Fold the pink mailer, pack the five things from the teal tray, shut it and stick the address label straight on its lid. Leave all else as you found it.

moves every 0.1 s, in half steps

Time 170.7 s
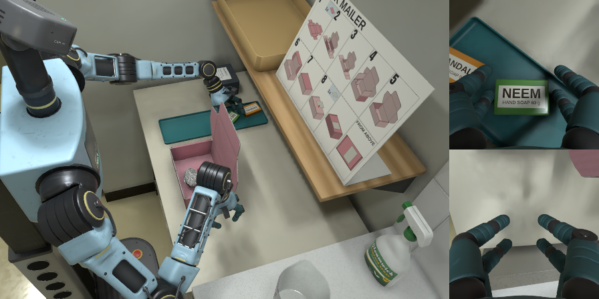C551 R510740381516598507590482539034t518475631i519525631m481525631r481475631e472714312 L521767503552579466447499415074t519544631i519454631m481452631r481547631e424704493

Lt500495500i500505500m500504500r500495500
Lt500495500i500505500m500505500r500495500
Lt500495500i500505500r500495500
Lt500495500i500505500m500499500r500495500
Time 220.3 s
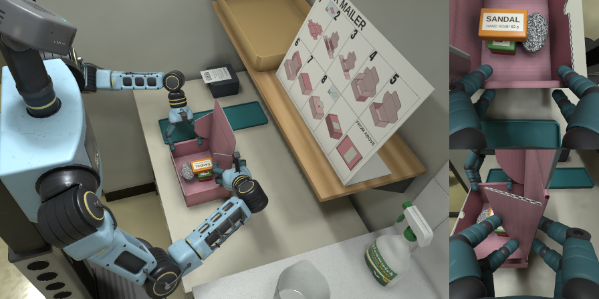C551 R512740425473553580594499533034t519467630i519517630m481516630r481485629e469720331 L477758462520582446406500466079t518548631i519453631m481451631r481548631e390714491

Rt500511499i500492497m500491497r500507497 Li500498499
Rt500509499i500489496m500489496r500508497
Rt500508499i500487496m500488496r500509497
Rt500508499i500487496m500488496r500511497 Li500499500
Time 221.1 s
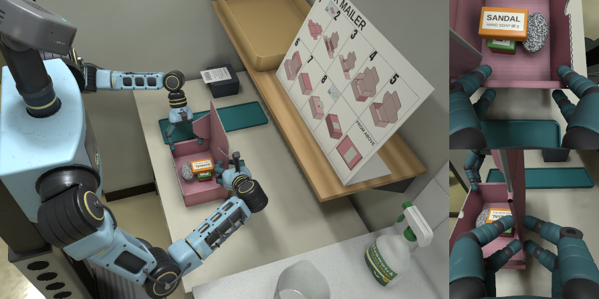C551 R512740425473553580595499533007t519482629i519505627m481506627r481490629e469720331 L477758461520582446406500467080t518548631i519452631m481452631r481548631e390714491

Ri500489495m500489495r500515493
Rt500504499i500489494m500488494r500516492
R497498496i500489494m500488493r500517491
R496498494t500504498i500488493m500487492r500519490
Rt500505498i500487492m500486492r500520489
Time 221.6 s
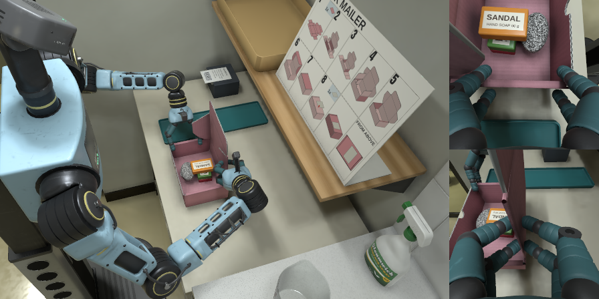C551 R512740425473553580595499533003t519484628i519503627m481505627r481490629e469720331 L477758461520582446406500467080t518548631i519452631m481452631r481548631e390714491

Rt500506498i500486492m500485492r500521489
Rt500506498i500485491m500484491r500522488
Rt500507497i500484490m500483490r500523487
Rm500482489r500524486
Rt500508496i500483488m500481488r500525485
Rt500509496i500482488m500480487r500526484 L494490499
Ri500481487 L490480502500502500500
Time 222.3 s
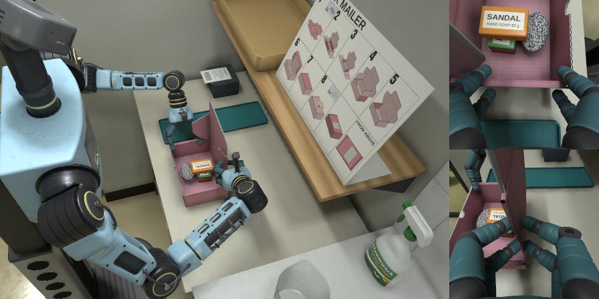C551 R512740425473553580595499533002t519485627i519503626m481505627r481490629e469720331 L477758461520582446406500467081t518548631i519452631m481452631r481548631e390714491

L484474515
L482470529t500494500i500505500m500505500r500495500
L493456543498500499500t500487500i500513500m500512500r500488500
L510438549495500496500t500487500m500512500r500488500
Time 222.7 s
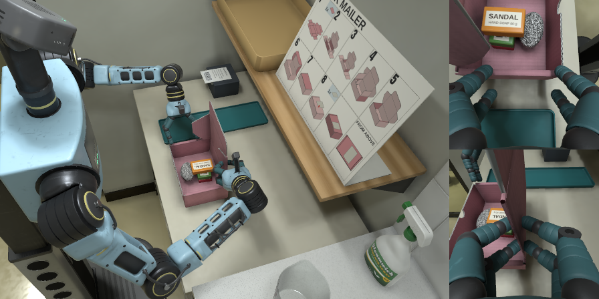C551 R512740425473553580595499533001t519485627i519503626m481505627r481490629e469720331 L475753466519582445405501467072t518543631i519455631m481456631r481544631e388711494

Rr500527483 L533418551495496491500t500488500i500512500m500512500r500488500
L549404547496494489500t500488500i500512500m500512500r500488500
L563400541506492487500t500490500i500512500m500512500r500488500e557486516
L573398532515488487500t500492499i500513498m500512498r500488498
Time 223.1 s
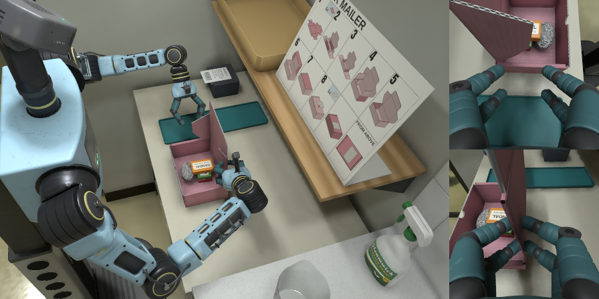C551 R512740425473553580595499532001t519485627i519503626m481505627r481491629e469720331 L482738474525580445407505465042t518528631i519470631m481470631r481530631e394708498

L578400526522486486500t500497500i500503500m500503500r500497500
L580400522527486486500t500494499i500509498m500509498r500491498
L580398513535486486500t500487496i500518494m500519494r500481494
L580396500544488487500t500501501i500500501m500500501r500500501
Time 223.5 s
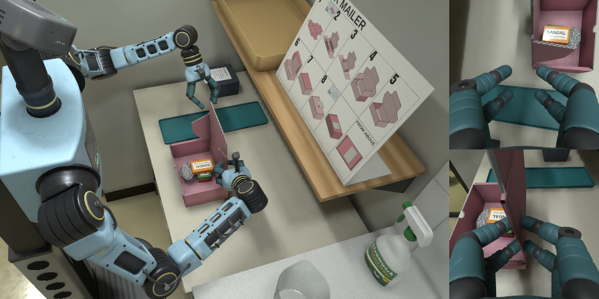C551 R512740425473553580595499532001t519485627i519503626m481505627r481491629e469720331 L496721479535585460410518459024t518520630i519480629m481480629r481520629e407704500

L573404472547490489500i500495502
L561416445547492494500m500489503
L552434414542494495500
L544448392538496498500t500501500e601458468
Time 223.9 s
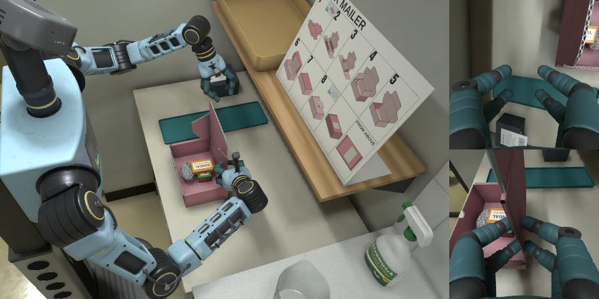C551 R512740425473553580595499533001t519485627i519503626m481505627r481491629e469720331 L508708473539591485413532462032t518525631i519476631m481476631r481524631e424697499

L540464377532498502500e599442469
L535476373530500503500i500499500e595430467
L535486370524500505500e595430454
L532494371522500506500e591426443
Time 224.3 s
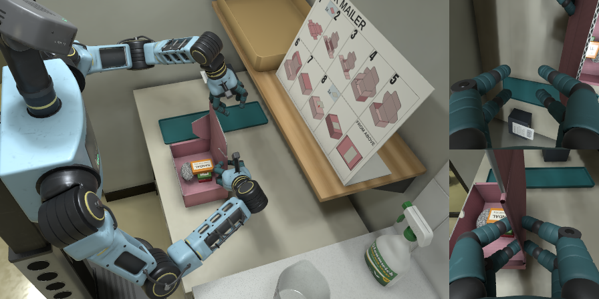C551 R512740425473553580595499533001t519485627i519503626m481505627r481491629e469720331 L515703453538593503413537467033t518525631i519475631m481475631r481525631e441687493

L507500391515500509500e568434455
L476506414508502511500e541442475
L443512442501502512500e513456500
L422518459496502514500e492468521
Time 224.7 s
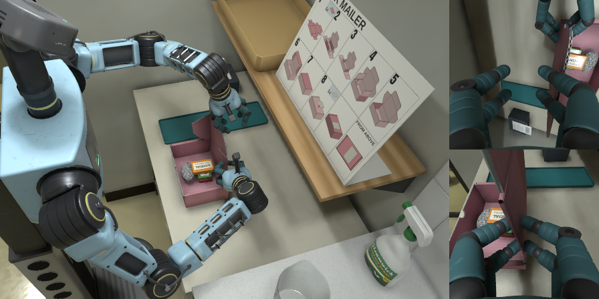C551 R512740424473553580595499533001t519485627i519502626m481505627r481491629e469721331 L514704437533594511411534470033t518525631i519475631m481475631r481525631e450676487

Rt500507498i500485490m500482489r500524485 L413528470496500514500e485476526
Rt500509497m500481489r500525485 L417536474494500513500t500506500i500496500m500496500r500505500e484482524
Rt500513495i500487492m500479487r500525484 L436544481495500515500t500510500i500494500m500494500r500509500
Ri500490494 L458550487494500517500t500511500r500510500
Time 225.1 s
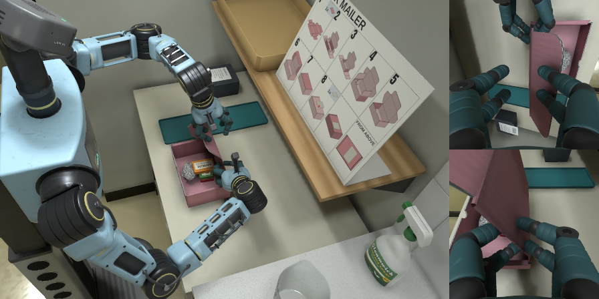C551 R511740424473553580594498533001t518481629i519499624m481506627r481492628e469721331 L501709432527596508409528470037t518526631i519473631m481472631r481526631e447673491

Rt501515494m500478486 L481556493493500519500t500510500r500509500
Ri500492495 L498560499492500521500t500509500r500509500
L510560502494502522500t500509501
L514556504495500520500
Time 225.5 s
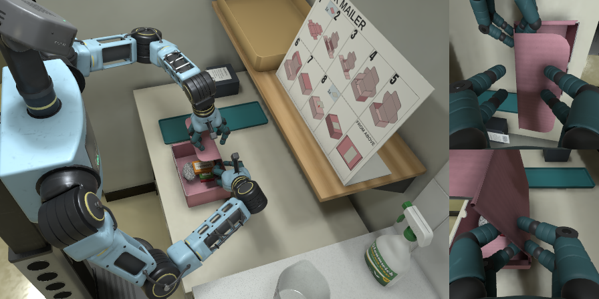C551 R512741424473553580594498533001t518481628i519499625m481506627r481492628e469721331 L499719432515599504406516469048t518533630i519469631m481469631r481532631e447677491

L511538505497500512500t500504501i500501500m500501500r500503500
L505522503t500495500i500507499m500507499r500491499
Ri500488493 Lt500487498i500516497m500516497r500481497
Lt500480496i500525493m500525493r500471493
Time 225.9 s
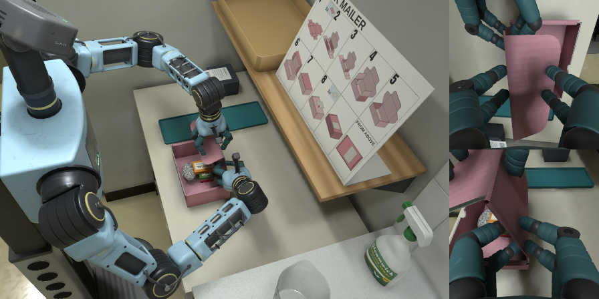C551 R512740424473553580594498533001t518483628i519501625m481506627r481492628e469721331 L500723432509600503406510468043t518532631i519473631m481473630r481530630e447679490

Li500521493m500521494r500477494
Lt500491498i500515495m500514496r500485496
Ri500491495 Lt500502501i500505499m500504499r500497500
Lt500506502i500502500m500501500r500501501
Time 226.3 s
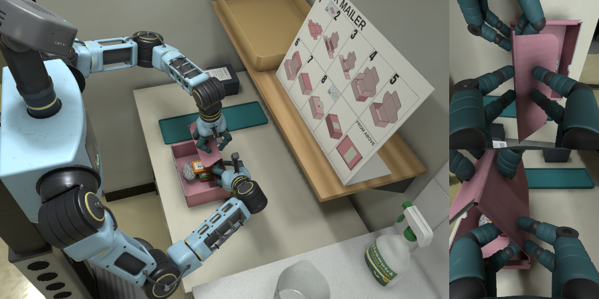C551 R511740424473553580594498533001t518482628i519499625m481506627r481492628e469721331 L501724432509599503406510468019t518517628i519482629m481482629r481517628e447679489

R506498496t500508497i500495497m500487493r500515492 Lt500507503i500499501m500498501r500504502
R514496489t500501500i500499500m500499500r500501500 Lt500507502i500492501m500491501r500511503
R524498476t500498500i500502500m500502500r500498500 Lt500509501i500487501m500486501r500518503
R496500500500500500500t500496500i500504500m500504500r500497500 L498500499500500500500t500507501i500487501m500487501r500518503
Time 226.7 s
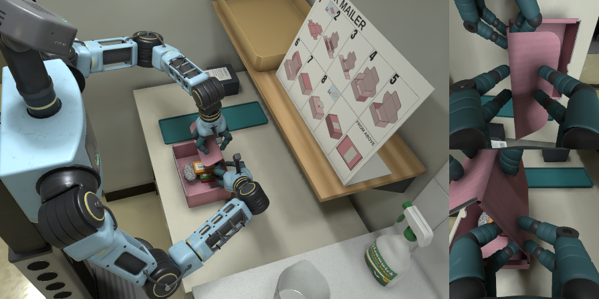C551 R513740423473553580594498533004t518480629i519500626m481507628r481489630e469720331 L500724432510599503406510468037t518526631i519473631m481473631r481524630e447679489

Rt500490500i500516502m500515501r500486500 Li500490500m500489501r500515502
Rt500479502i500533505m500526503r500474501 Li500495500m500496501
Rt500477501i500538503m500529502r500478501 Lt500502500i500501500m500502500r500499500
Rt501480501i500524503m500518502r500486501 Li500504500r500495500
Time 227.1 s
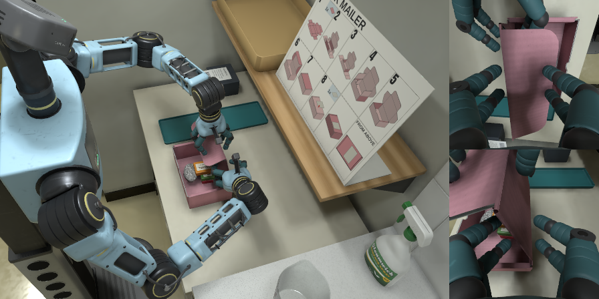C551 R512740424473553580594498533048t518461631i519526630m481528630r481470630e469721331 L500723432509600503406510468050t518530631i519464631m481465632r481537632e447679489

Rt501487500i500510501m500508501 Lr500494499
Rr500498501
R502498496t500498500
R525498474t500502500r500499500 L500502504m500501500
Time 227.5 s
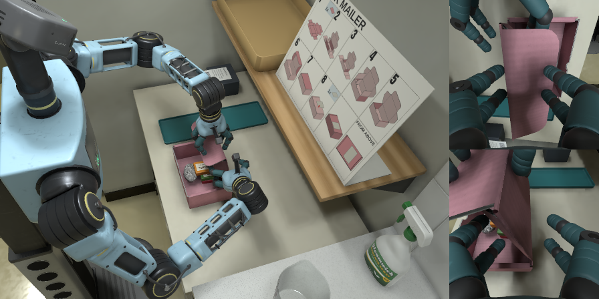C551 R512740424473553580594498533071t519449631i519536631m481536631r481465631e469721331 L500724432509600503406510468047t518532631i519468631m481468631r481532631e447679489

R551500449499504502500t500504500i500494500m500494500r500506500 L501506507498500499500
R559506431497510512500t500513501i500488500m500488500r500512500
R554512433490518526500t500513501i500488500m500488500r500512500 Lt501500500r500499500
R542522453482534547500t500513500i500489500m500489500r500511500 L499502502
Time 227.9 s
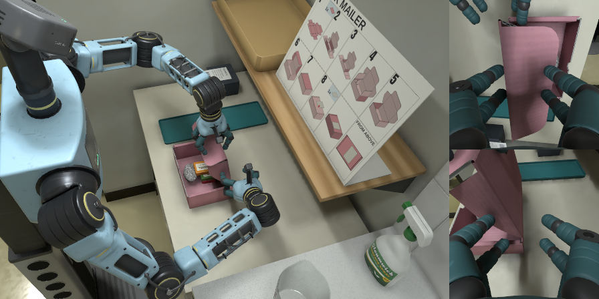C551 R521741414473553581596505529052t519459631i519528631m481528631r481473631e472718328 L501724433509600502406510468048t519532631i519468631m481468631r481532631e447679490

R530530479474546565500t500512500i500495500m500495500r500506500 Lt501499501
R524536496470554577500t500512500i500496500m500496500
R522536506468558582500t500512500
R515542520468558582500t500502499i500496499m500496499r500504499 Lt499499500
